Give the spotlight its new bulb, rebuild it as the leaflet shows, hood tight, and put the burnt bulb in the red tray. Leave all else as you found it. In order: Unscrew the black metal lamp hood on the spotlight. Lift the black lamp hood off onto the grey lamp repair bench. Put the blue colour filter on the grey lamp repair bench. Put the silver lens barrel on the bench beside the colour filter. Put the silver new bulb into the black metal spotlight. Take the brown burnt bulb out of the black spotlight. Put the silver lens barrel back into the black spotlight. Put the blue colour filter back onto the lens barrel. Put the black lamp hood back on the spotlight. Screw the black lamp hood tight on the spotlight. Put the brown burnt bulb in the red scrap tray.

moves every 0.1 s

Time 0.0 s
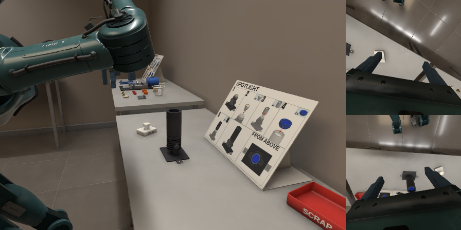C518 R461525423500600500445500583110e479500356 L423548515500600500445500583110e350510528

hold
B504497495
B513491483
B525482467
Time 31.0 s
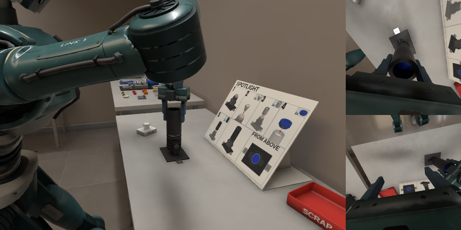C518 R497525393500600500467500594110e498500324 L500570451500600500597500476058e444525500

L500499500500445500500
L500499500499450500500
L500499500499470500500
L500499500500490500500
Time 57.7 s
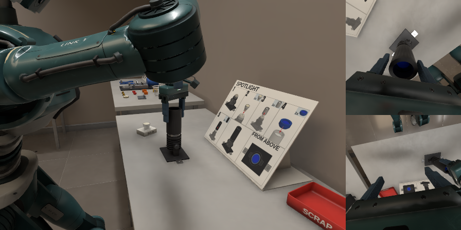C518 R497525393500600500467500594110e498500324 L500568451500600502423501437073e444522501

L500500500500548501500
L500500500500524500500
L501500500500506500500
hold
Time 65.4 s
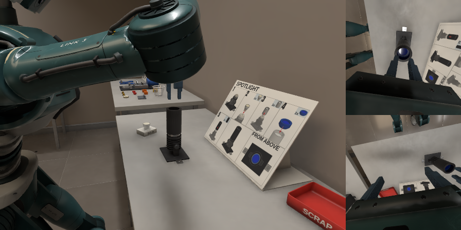C518 R497525393500600500467500594110e498500324 L500548451500600499599500510031e445508500

L500505500500518500540
L500506500500518500536
L499507500500518500500
L500507500500518500500
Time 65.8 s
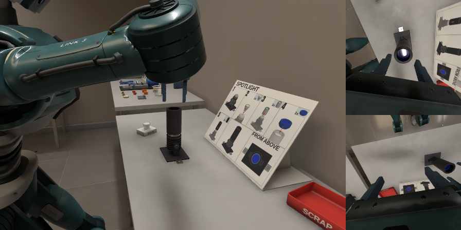C518 R497525393500600500467500594110e498500324 L500551451499600500598501483067e445510500

L500508500500518500500
L500509500500518500500
L500509500500518499500
L500509500500518499500
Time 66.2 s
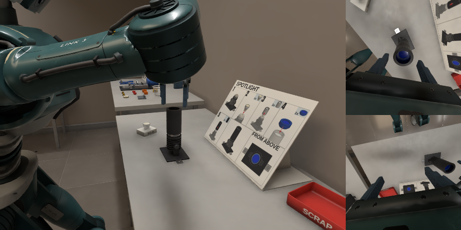C518 R497525393500600500467500594110e498500324 L500555451500600500590500456076e445512501

L500510500500518500500
L500512500500518500500
L500514500500518500500
L500514500500518500500
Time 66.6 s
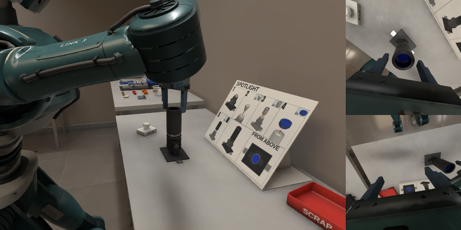C518 R497525393500600500467500594110e498500324 L500560451500600500574500433076e444514501

L500514500500518500500
L500513500500518500500
L500513500500518500500
L499511500500517500500
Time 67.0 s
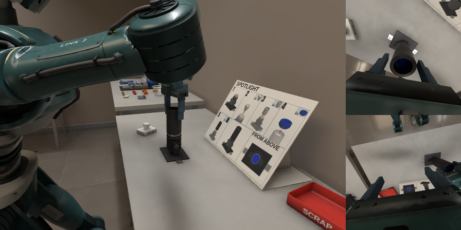C518 R497525393500600500467500594110e498500324 L500566451499600500553500415076e444517501

L499510500500517500500
L500509500500518499500
L501507500500517500500
L500504500500510500500
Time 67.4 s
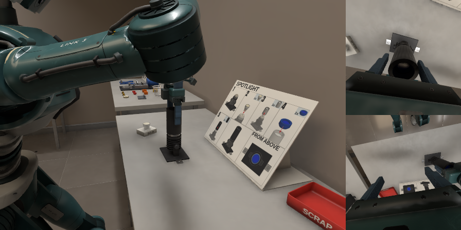C518 R497525393500600500467500594110e498500324 L500570451500600500529500404076e444519501

L500501500
hold
L500499500500500500500
L500500500500500500460
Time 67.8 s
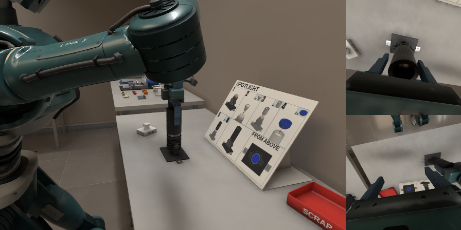C518 R497525393500600500467500594110e498500324 L500570451500600500526500403076e444519501

L500500500500500500460
L500500500500500500460
L500500500500500500460
L500500500500500500460
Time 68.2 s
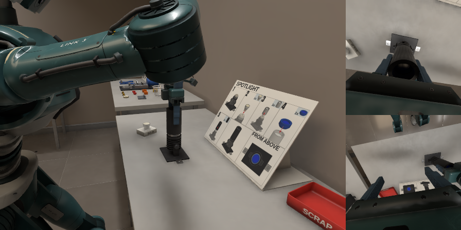C518 R497525393500600500467500594110e498500324 L500570451500600500526500403058e444519501

L500500500500500500490
L500500500500500500490
L500500500500500500490
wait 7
L500499500
L501497500
L501495500
L501493500
L500500500
hold
hold
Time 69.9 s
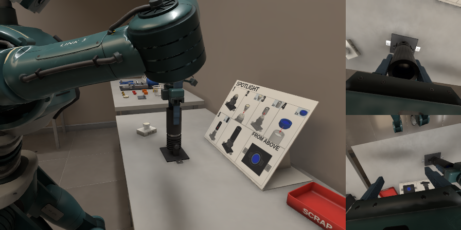C518 R497525393500600500467500594110e498500324 L500570451500600500526500403058e444519501

hold
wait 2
L500500500500498500500
L501500500500491500500
L501499500500485500500
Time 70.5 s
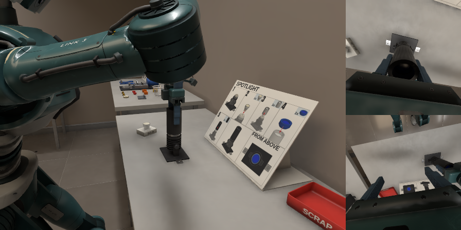C518 R497525393500600500467500594110e498500324 L500570451500600500531500405058e444519501

L500499500500482500500
L500499500500482500500
L500500500500482500500
L500500500500482500500
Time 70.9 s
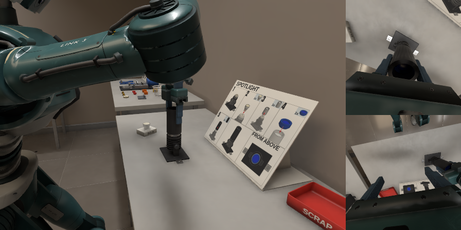C518 R497525393500600500467500594110e498500324 L500570451500600500556500417058e444519501

L500500500500482500500
L500499500500482500500
L500499500500482500500
L500499500500482500500
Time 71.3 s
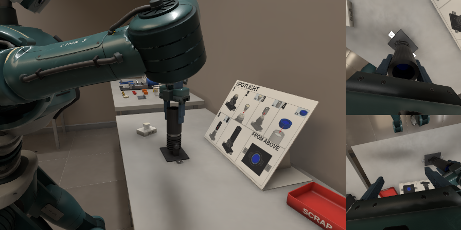C518 R497525393500600500467500594110e498500324 L500570451500600500577500436058e444520501

L500500500500482500500
L500500500500482500500
L500499500500482500500
L500499500500482500500
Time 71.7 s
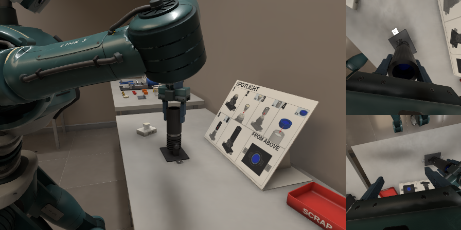C518 R497525393500600500467500594110e498500324 L500570451500600500591500460058e444520501

L500499500500482500500
L500500500500482500500
L500500500500482500500
L501499500500483500500
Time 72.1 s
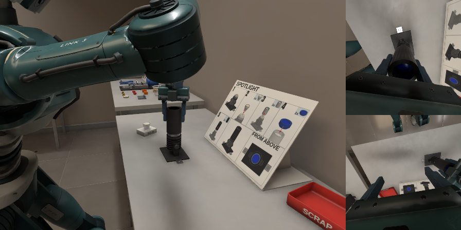C518 R497525393500600500467500594110e498500324 L500570451500600500599500486058e444520501

L500498500500486500500
L500498501500488500500
L500498501500489500500
L500497500500490500500
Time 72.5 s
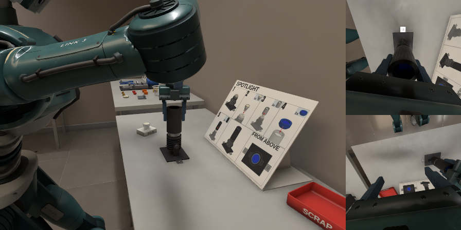C518 R497525393500600500467500594110e498500324 L500569451500600499600500506058e444520501

L500496499500490500500
L500495499500490500500
L500495500500490500500
L500494500500490500500
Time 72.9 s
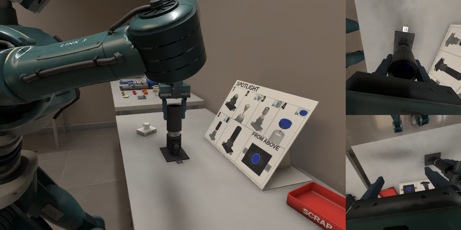C518 R497525393500600500467500594110e498500324 L500567451500600499598500522058e444520501

L500494500500490500500
L500494500500490500500
L500494499500489500500
L500495499500490500500
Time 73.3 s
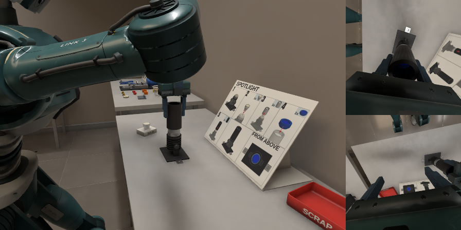C518 R497525393500600500467500594110e498500324 L500565451500600499593500537058e444519501

hold
hold
hold
L500498500
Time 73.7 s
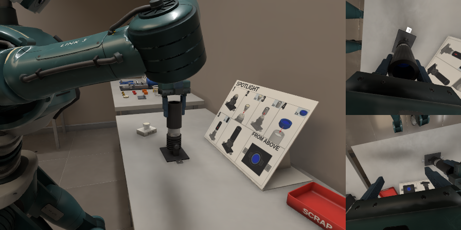C518 R497525393500600500467500594110e498500324 L500564451500600499591500541058e444518501

L500496500
L500494500
L500494500
L500494500
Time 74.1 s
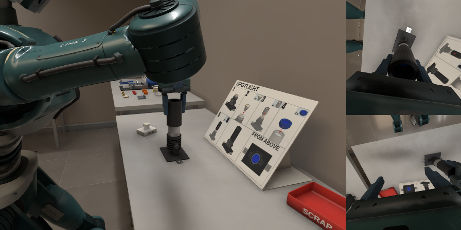C518 R497525393500600500467500594110e498500324 L500562451500600499591500541058e445517501

L499494500500499500500
L500494500
L500494501
L500493500
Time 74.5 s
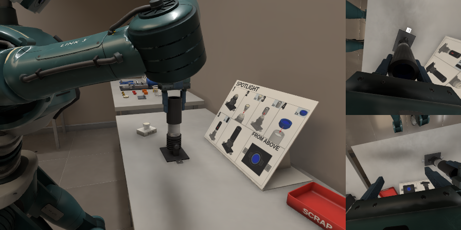C518 R497525393500600500467500594110e498500324 L500559451500600499591500542058e445516501

L500493500
L500494500
L500494500
L500494500
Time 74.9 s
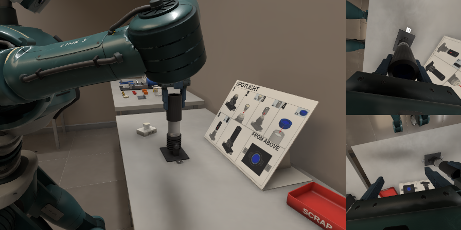C518 R497525393500600500467500594110e498500324 L500557451500600499591500542058e445515501

L500494500
L500494500
L500494500
L500494500
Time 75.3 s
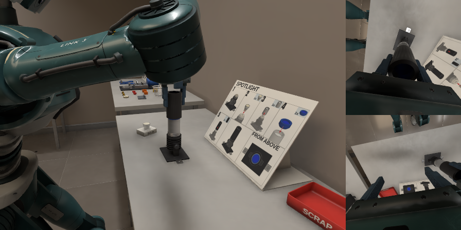C518 R497525393500600500467500594110e498500324 L500554451500600499591500542058e445514501

L500494500
L500494500
L500494500
L500494499
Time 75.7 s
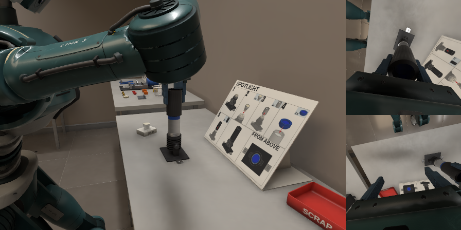C518 R497525393500600500467500594110e498500324 L500552451500600499591500542058e445513500

L500494499e500492499
L500494500e500491500
L500494501e500493500
L500494500e499491500
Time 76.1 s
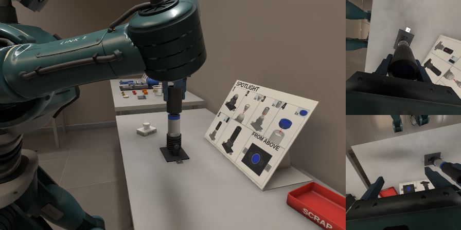C518 R497525393500600500467500594110e498499324 L500549451500600499591500542058e445509500

L499496500e499492500
L500495501e499492500
Le500498500
hold
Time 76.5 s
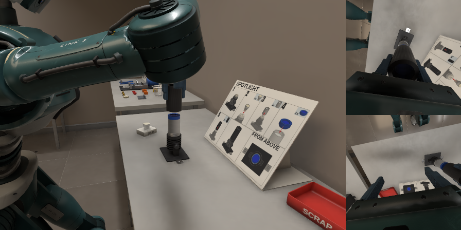C518 R497525393500600500467500594110e498500324 L500548451500600499591500542058e445507500

hold
L499492501
L496485502500501500500e496486502
L490486507500504500500e490483508
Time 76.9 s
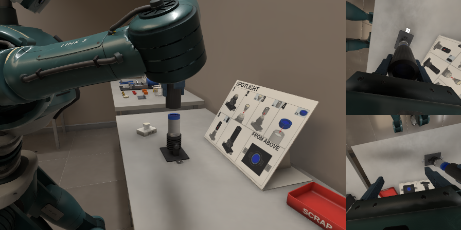C518 R497525393500600500467500594110e498500324 L499544452500600500591500540058e444504501

L484492511500507500500e486489513
L479497514500509500500e483497517
L476501515500510500500
L475501516500510500500
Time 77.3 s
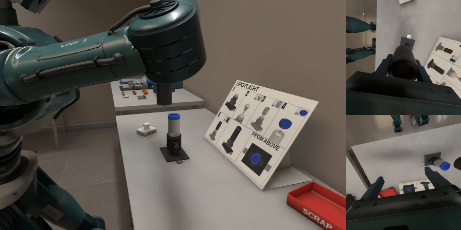C518 R497525393500600500467500594110e498500324 L489543458501600500596499527058e436502508

L475501517500511501500
L473502518500512501500
L472503518500512500500
L471505519500513500500
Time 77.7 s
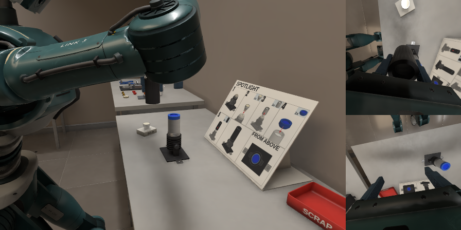C518 R497525393500600500467500594110e498500324 L477544466501600499600499509058e425504516

L471509519500513501500
L475516517501513501500
L480523514501513500500
L486529510500513500500
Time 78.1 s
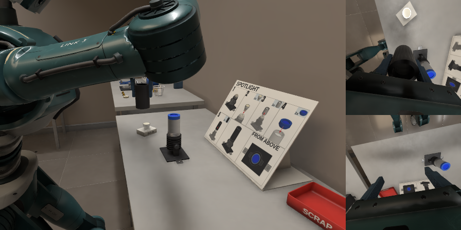C518 R497525393500600500467500594110e498500324 L467553473500600500599500489058e413509523

L490533506500513501500
L494535502500513500500
L498534501500513500500
L500533500500512500500
